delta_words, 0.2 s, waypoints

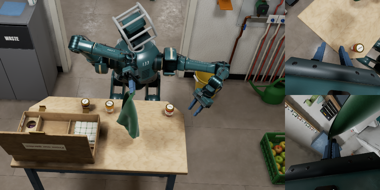R -12 1190 1055, 6 15 -99, 49 86 16, 2. L 321 1396 1109, -47 85 -26, -48 0 88, 40. Base. Camera 1586, 2 75 66, 100 -3 0

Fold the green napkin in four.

R right 0 tipright 1 close 2 B500500500
